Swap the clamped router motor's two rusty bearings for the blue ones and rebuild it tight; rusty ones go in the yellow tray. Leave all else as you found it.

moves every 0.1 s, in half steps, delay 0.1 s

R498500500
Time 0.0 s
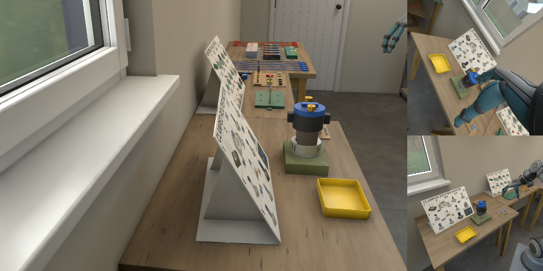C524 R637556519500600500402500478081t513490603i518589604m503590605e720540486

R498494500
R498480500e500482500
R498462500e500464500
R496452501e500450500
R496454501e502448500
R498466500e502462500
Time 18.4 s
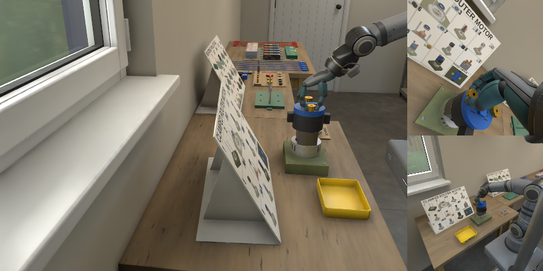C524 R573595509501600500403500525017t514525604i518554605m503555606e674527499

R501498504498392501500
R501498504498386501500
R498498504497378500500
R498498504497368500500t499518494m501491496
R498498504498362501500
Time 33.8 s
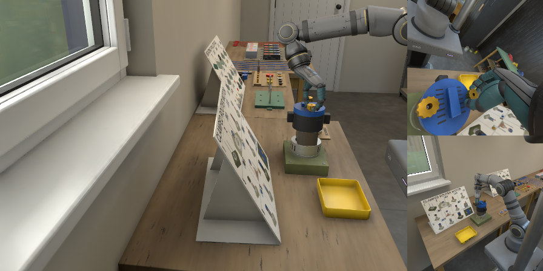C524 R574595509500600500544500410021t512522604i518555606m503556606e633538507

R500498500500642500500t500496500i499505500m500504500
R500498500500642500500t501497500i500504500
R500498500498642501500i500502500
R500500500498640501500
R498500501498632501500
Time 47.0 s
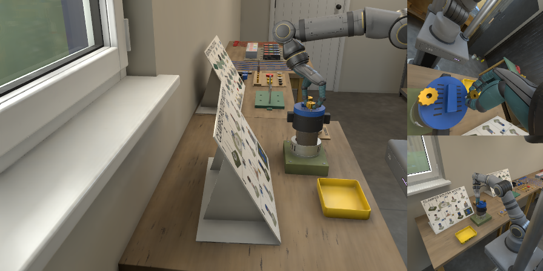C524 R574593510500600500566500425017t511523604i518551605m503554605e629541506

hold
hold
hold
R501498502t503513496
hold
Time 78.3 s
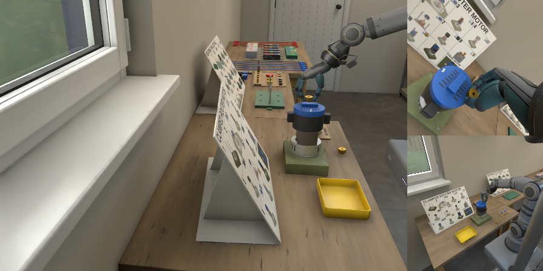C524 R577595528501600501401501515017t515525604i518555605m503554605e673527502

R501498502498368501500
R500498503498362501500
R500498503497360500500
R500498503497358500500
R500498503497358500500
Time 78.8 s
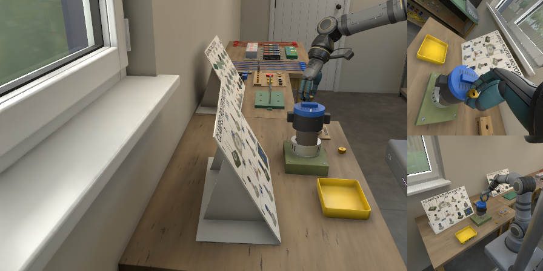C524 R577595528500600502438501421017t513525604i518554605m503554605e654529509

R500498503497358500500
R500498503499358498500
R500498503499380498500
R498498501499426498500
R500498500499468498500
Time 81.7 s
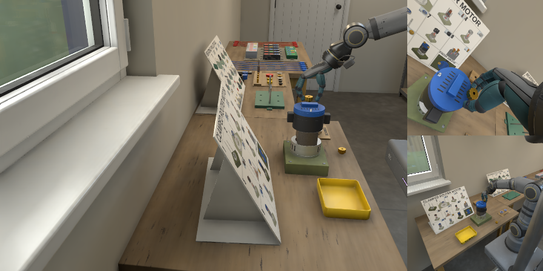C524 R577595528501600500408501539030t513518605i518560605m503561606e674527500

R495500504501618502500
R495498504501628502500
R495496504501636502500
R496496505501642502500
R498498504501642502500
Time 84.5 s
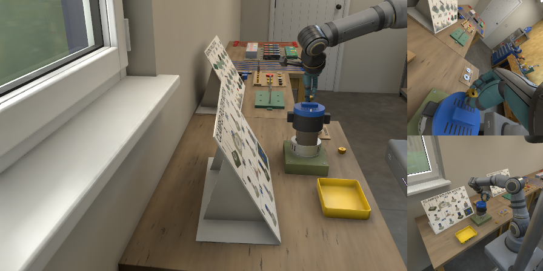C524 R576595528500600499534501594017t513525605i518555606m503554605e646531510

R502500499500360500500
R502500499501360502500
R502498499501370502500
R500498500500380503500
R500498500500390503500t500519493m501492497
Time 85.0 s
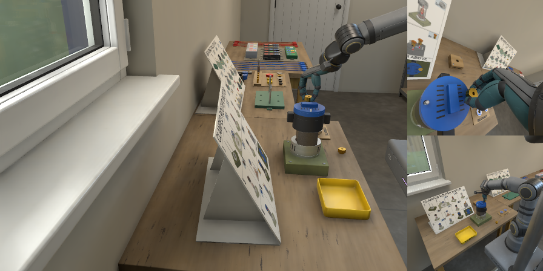C524 R577595528501600500436501577016t514526604i517556606m503554605e670527498

R498498501500394503500
R500498500498396501500
R500498500500392500500
R500498500500384500500
R499498498498376501500
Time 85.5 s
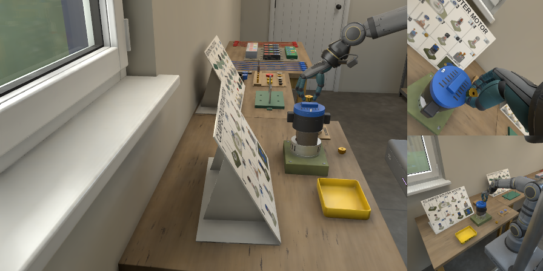C524 R577595528500600500401500515017t513526604i517556606m503554605e674527502

R499498498497368500500
R499498498497362500500
R499498498497358500500
R500498500498358501500
R500498500498358501500
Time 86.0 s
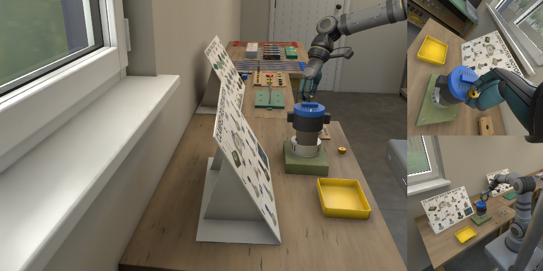C524 R577594528501600501438501421017t512525604i517555606m503554605e654529509

R500498500498358501500
R500498500499358498500
R500498500499380498500
R500498500499426498500
hold
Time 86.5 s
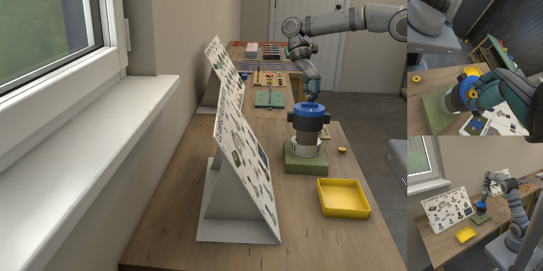C524 R577594529500600500536500407017t512524605i517554605m503553605e633539515

R502498499
hold
hold
R502498499500504500500t500512497i500493498m501497499
R502498499500514500500t500501500i500499500m500499500
R502498499503554500500t500499500i500501500m500501500
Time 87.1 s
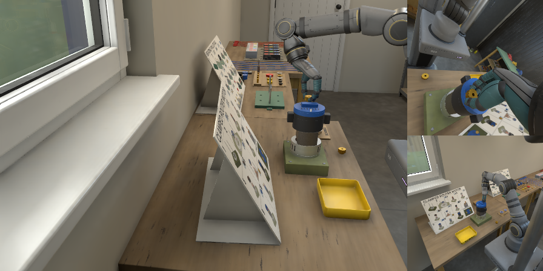C524 R577594529500600499549499413017t512524605i517554606m503553605e631541516

R502500499503596500500t500499500i500502500m500502500
R502500499500628500500t501499500i500502500m500503500
R500498500498640501500t501499500i500503500m500503500
R499498498498642501500t501496500i500505500m500505500
R499498498500642500500t500497500i500504500
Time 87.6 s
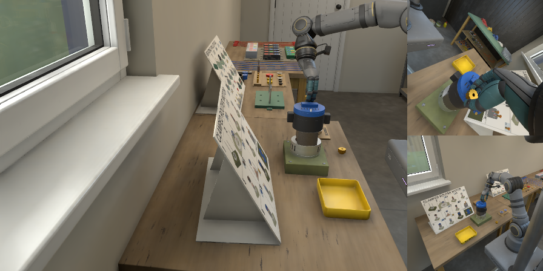C524 R577595528500600500484500401024t512521605i517557606m503556605e643533513

R500498500500642500500
R500498500500640500500
R498500501498632501500m501500500
R496500501500626503500
R496498501500618503500
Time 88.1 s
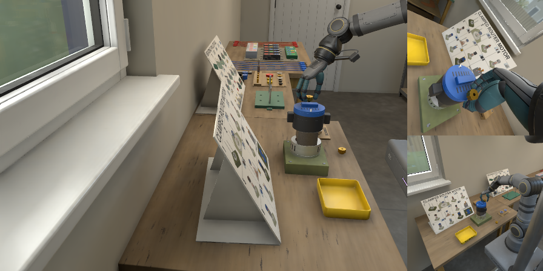C524 R577595528501600500406501465030t512518605i517561606m503560606e667527505

R496496501501612502500
R496496501500608503500
R494498502501608502500
R495500504501610502500
R495498504501618502500
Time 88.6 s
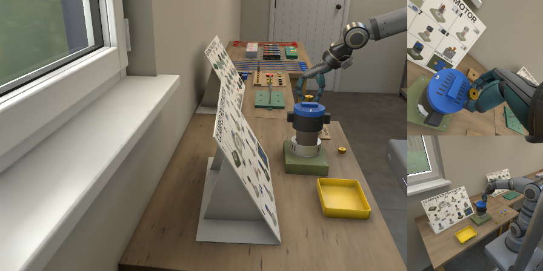C524 R577595528501600500412501547030t512518605i517561606m504560606e674527499

R495498504501628502500i500499500
R495498504501638502500
R496498505501642502500
R498498504501642502500
R501500504503642500500
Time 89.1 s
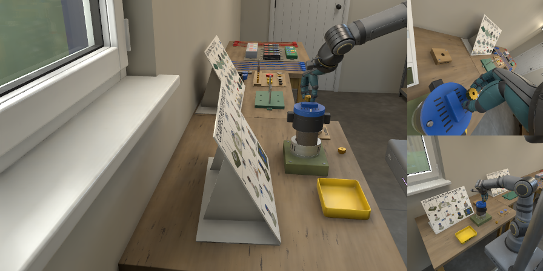C524 R576594528501600499476501597030t512518605i517560606m504560606e658528504

R501502504502642499500
R502502503500642497500
R502500503500622497500
R501500502500576497500
hold
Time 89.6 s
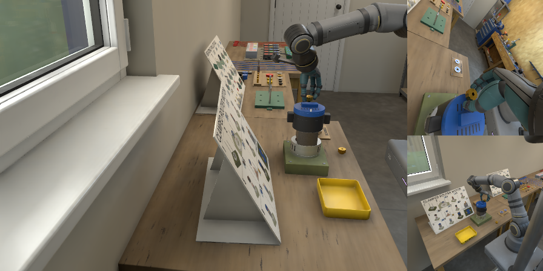C524 R576594528499600500579501561030t512518605i517560606m504560606e635537513

hold
R501498502
R501498502500500500500
Rt501507500i500493500m500494500
R501500502500498500500
R500500500500496500500t500507500i500493500m500494500
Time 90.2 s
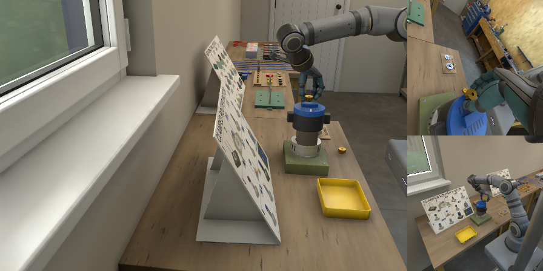C524 R576594529500600500587500549027t512519605i517558606m504559606e633539514

R500500500500496500500t500501499i500498499m500494499
R500500500500494500500m500494500
R498500501500490500500t500510498i500492498m500498499
R498500501500468500500t501518495i500487497m500497498
R497500500500428500500t501519495m500496498e543472491
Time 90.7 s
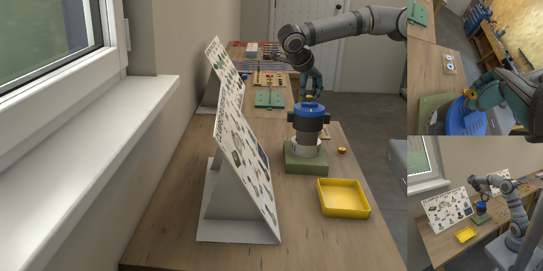C524 R577594529500600500585500552019t513522605i517555606m504553606e633539514

R500500500500390500500t501517495i499487496m500495498
R500498500500368500500
R499498498500360500500
R499498498500360500500t502519494i499486495m500494497
R500500497500360500500t502520493i499484494
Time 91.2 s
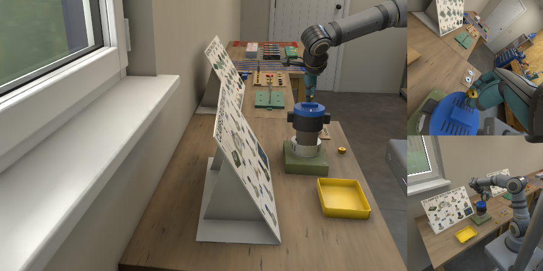C524 R576594528500600500526500597017t513524605i517554606m503553605e648530509

R500500497500360500500t502522492i500483494m501493497
R500500497500364500500i500483494
R502498499500372503500
R500498500500382503500
R500498500500390503500
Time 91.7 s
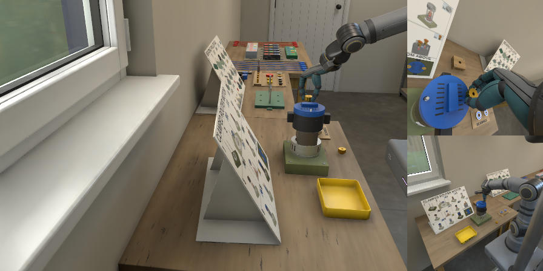C524 R577595528501600500430501572016t512525604i519554606m503554605e670527497

R500498500500394503500
R500498500498394501500
R500498500497388500500
R500500500497382500500
R500498500498372501500
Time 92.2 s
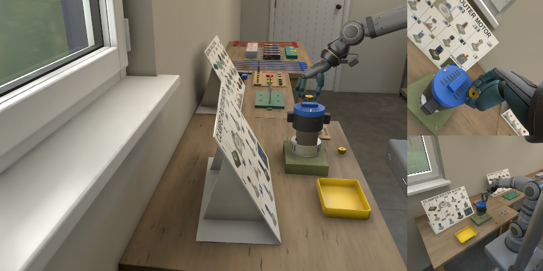C524 R577594528501600501400501498017t512525604i519554606m503555605e672527503

R500498500498364501500
R498498501498360501500t504520493m500491496
R498500501498358501500
R500500500497360500500
R501500502497360500500
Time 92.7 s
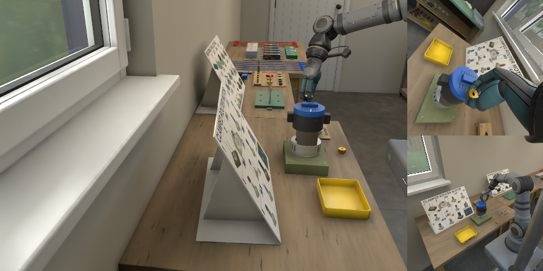C524 R577594528500600501447501415017t512525604i519554606m503554605e652529510

R501500502499360498500t505522493
R501500502499364498500
R500496500499402498500
R500494500499448498500
R501492502m501494498
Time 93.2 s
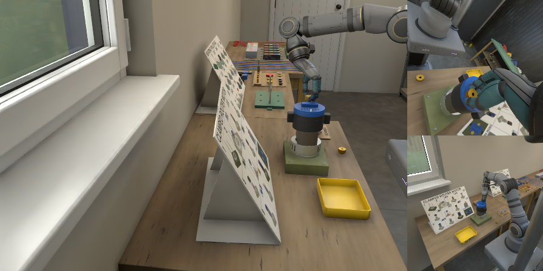C524 R577594528500600501537501407017t513524605i519553606m503553604e632540516

R501492502
hold
hold
R500498500
hold
Rt502522492
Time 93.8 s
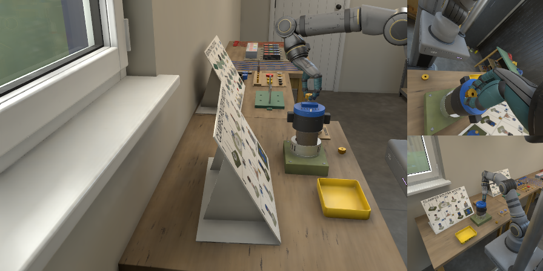C524 R577593529500600500549500413017t514524605i519553606m503553605e631541516

R500498500
R501488502498504501500
R501476502498514501500
R506470508500546500500
R511470515500580500500
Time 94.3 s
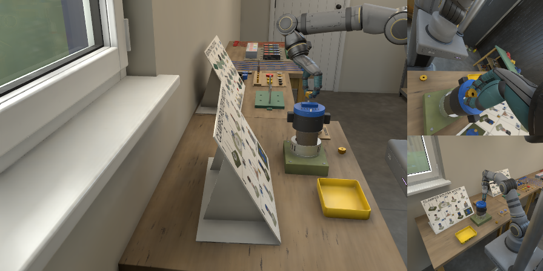C524 R577591529500600500545500410017t514524605i519553606m503553605e632540516

R519486526500608500500
R527504537500620500500
R534532547500624500500
R539556553500624500500
R542580554498622501500
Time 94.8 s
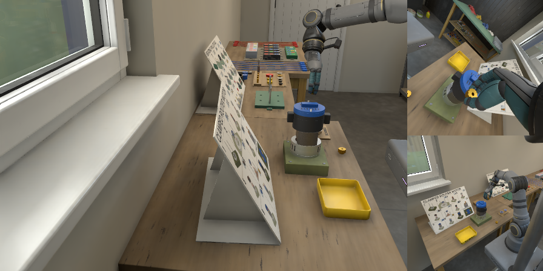C524 R582591535500600500465500406017t514524605i519553606m503553605e646532514

R541598552500618500500
R537612547500610500500
R531620542500600500500
R524626532500592500500
R518626524502584499500
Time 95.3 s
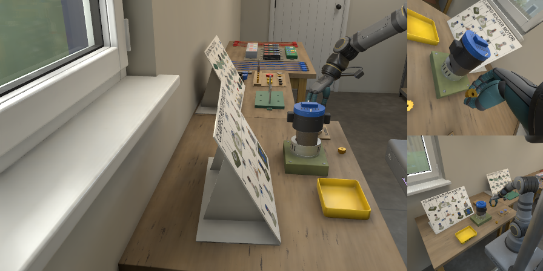C524 R589611545499600499410499457017t514524605i519553606m503553605e660528510

R512616516502572499500
R508602511502558499500
R505582506502542499500
R502564503502530499500
R501548502502518499500
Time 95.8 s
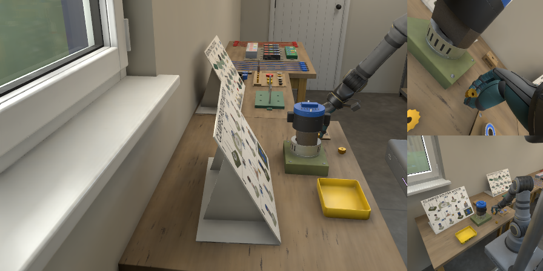C524 R592636549499600499401499510017t514524605i519553606m503553605e654529513

R501536502
R500522503
R498510501
Rt501522492i498483494
hold
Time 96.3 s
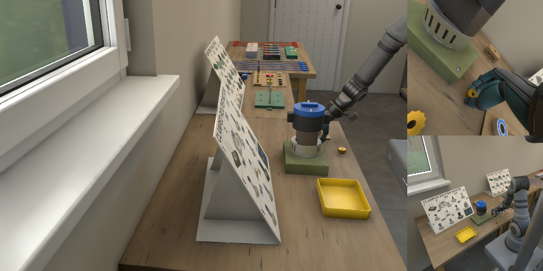C524 R592642549500600500401500516017t514524605i519553606m503553605e649531515

hold
R498498501t501518494i499486495m501495498
Rt501507498i500495498m500498499
R498496501t501500500i500501500m500501500
R498492501t500499500m500501500
R499474498t500499500i500502500m500502500
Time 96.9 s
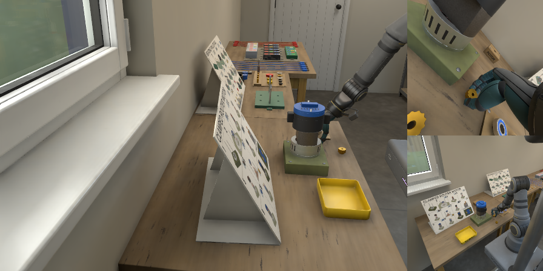C524 R592642549500600500401500516020t513522605i518555606m503554605e649531515

R499450498500496500500t500498500i500502500m500502500
R496416498500486500500t500496500i500506500m500505500
R495390496500472500500t500494499i500507499m500507500
R494372492500460500500
R493368483500454497500t500498500
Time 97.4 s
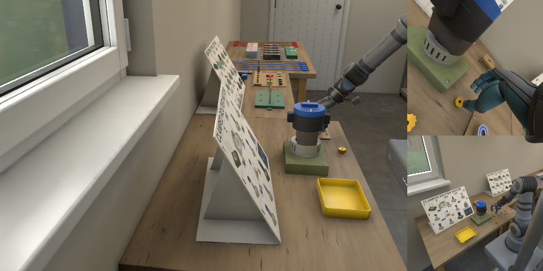C524 R591629548499600500400499508029t513518605i518560606m503559605e658528510

R488370474500448497500i500501500
R481372464500442497500
R473380450500434497500
R464388437499426498500i500499500
R455404421499414498500
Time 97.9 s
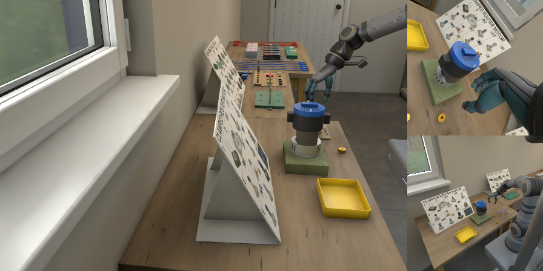C524 R588599540500600501407500463034t513516605i518563605m503562605e668527506

R448424412499402498500
R448456409500394500500
R452488417498392501500
R465518439497402500500
R477536462497420500500
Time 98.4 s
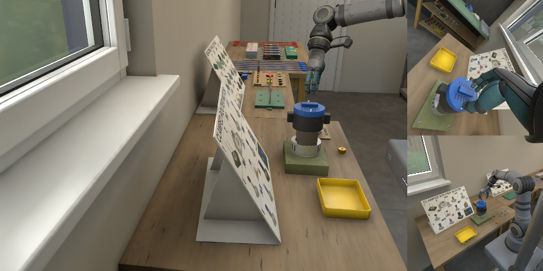C524 R577587522500600501457501410034t513516605i518562605m503562605e655528509

R490546483497450500500
R495548494498476501500
R500534500
hold
hold
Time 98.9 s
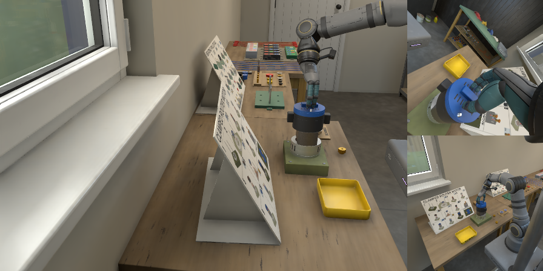C524 R575596519500600500485500401034t513516605i518562605m503562605e644532511

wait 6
R498500501
hold
hold
R500500503t500506500i500495500m500495500
hold
Rt500506500i500495500m500495500
Rt500506500i500495500m500495500
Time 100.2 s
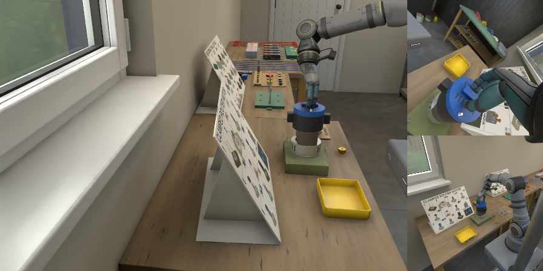C524 R575596519500600500484500401027t513520605i518559605m503559605e644532511

Rt500505500i500495500m500495500
Rt500505500i500495500m500495500
Rt500506500i500495500m500495500
Rt500505498i500498499m500499499
Rt501512495i500494497m500497498
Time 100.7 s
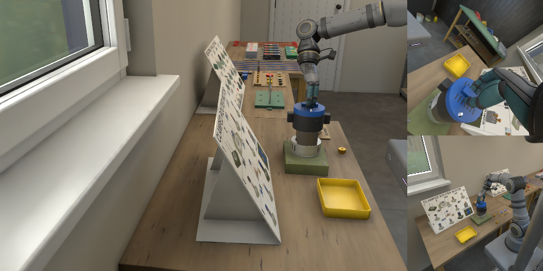C524 R575596519500600500484500401015t513525605i518553606m503553606e644532511

Rt502519492i499489496m500495497
R498492501t502520492i499488495m500493497
R498480501i499488496
R498458501
R500434500t502518493
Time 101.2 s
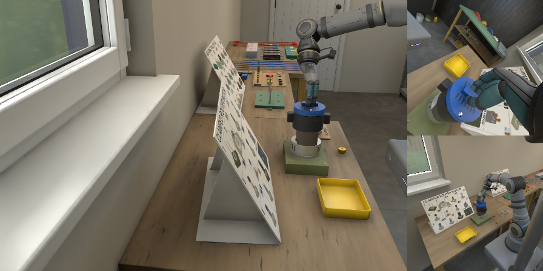C524 R575595519500600500484500401013t513528604i517553605m503553605e645532511

R499422498
R499426496
R496444481
R491466454
R486492426
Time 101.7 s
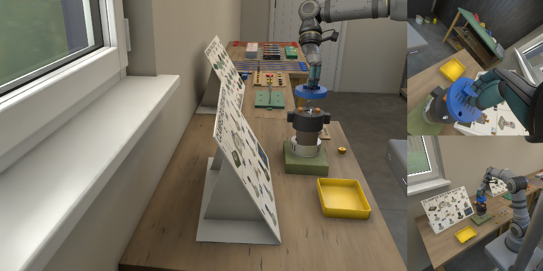C524 R575581518500600500484500401013t513528604i517553605m503553605e646531511

R483516401
R479534389
R478544382
R478550382
R480554384e487506472
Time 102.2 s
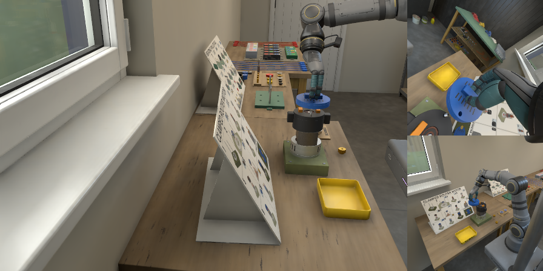C524 R571584497500600500484500401013t513528604i517553605m503553605e648530506

R479558387t501518494i500487496
R480562388
R480564391
R480566391
R479570394
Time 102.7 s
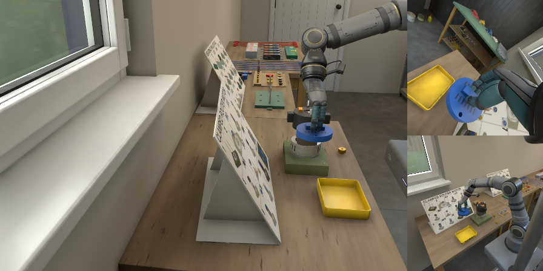C524 R567597472500600500485500401013t513527604i518552605m503553605e644532501

R482572394
R482574397
R481576400
R481580403
R482586407
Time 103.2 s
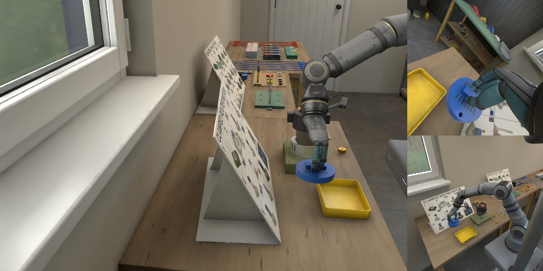C524 R563613449500600500485500401013t513527604i518552605m503553605e634538494

R484586417498498501500
R489580434
R491570454
R494560475
R496548488
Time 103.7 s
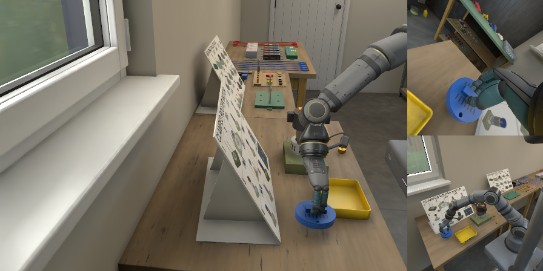C524 R560631432500600500486500401013t513527604i518552605m503553605e624548487

R498538497
R500524500
R500512503
hold
hold
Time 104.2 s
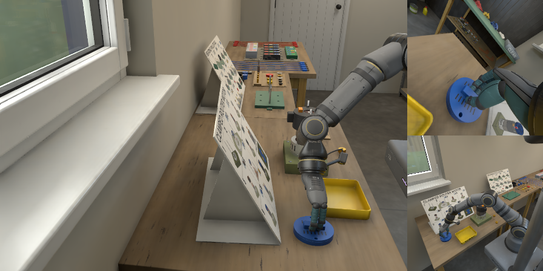C524 R559639430500600500486500401013t513527604i518552605m503553605e621552486

hold
Rt501516495i499492497m501494498
Rt500501501i500509500m501504500
Rt499474501i501535497m500526500
Rt500449491i501549490m500544494
Rt501451488i500544485m500546488
Rt499465485
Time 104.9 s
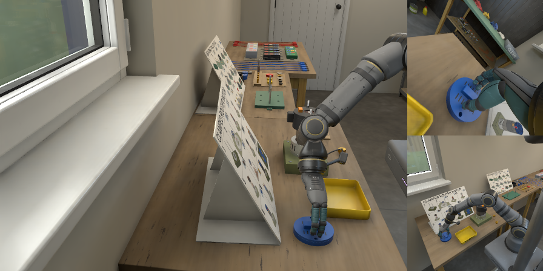C524 R559639430500600500486500401063t512505606i519584603m503578605e621552486

Rt500484489i499511492
Rm500508495
Rt501497497
R500488503500504500500t500505504i500495505m500493505
R502468506500508500500t500511508i500489509m500487509e518480494
